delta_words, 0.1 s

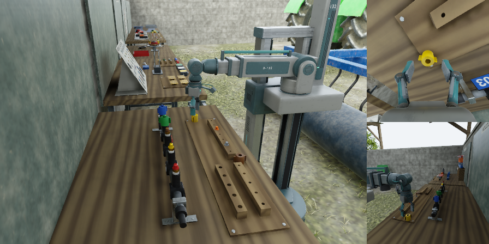R 54 501 1238, 0 100 0, -31 0 -95, 65. Camera 568, 0 41 91, 100 1 0

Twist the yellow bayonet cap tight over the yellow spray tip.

R down 5 tipaway 0
